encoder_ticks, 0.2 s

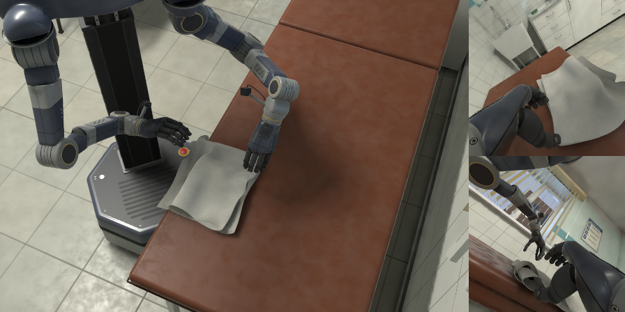R joints 11 30 -147 81 95 93 -57, 227 124 749, 66 64 -40, 29 28 91, 60, tips 15 9 124, 21 84 125, 4 84 125, -13 85 122, -28 87 109. L joints 90 42 -78 100 73 -83 -40, 399 296 796, -9 -10 -99, -73 68 0, 70, tips 15 -4 125, 21 -89 126, 4 -89 125, -13 -90 121, -27 -88 109. Torso joints 510. Camera 1214 -85 2073, -53 21 -82, 36 93 0
2168,2384,381,2966,3129,3105,1404,60,15,9,124,21,84,125,4,84,125,-13,85,122,-28,87,109,3075,2528,1159,3190,2882,1104,1594,70,15,-4,125,21,-89,126,4,-89,125,-13,-90,121,-27,-88,109,510

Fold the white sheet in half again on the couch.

2147,2392,377,2968,3146,3124,1404,60,15,9,124,21,84,125,4,84,125,-13,85,122,-28,86,109,3071,2528,1160,3192,2882,1106,1600,70,15,-4,125,21,-89,125,4,-89,125,-13,-90,121,-28,-91,109,510
